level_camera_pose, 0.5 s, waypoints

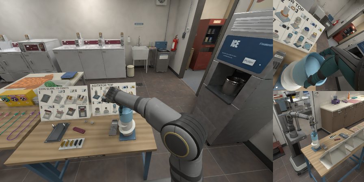R -75 452 465, -1 100 1, 39 0 92, 81, tips 13 -13 102, 17 87 105, 3 87 106. Base. Camera 717, 0 56 83, 100 0 0
R481613366499600501539500592081t500500500i500500500m500500500 B500500500

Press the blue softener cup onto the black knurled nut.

R482616366499600501539500592073t501525504i498482504m500495500
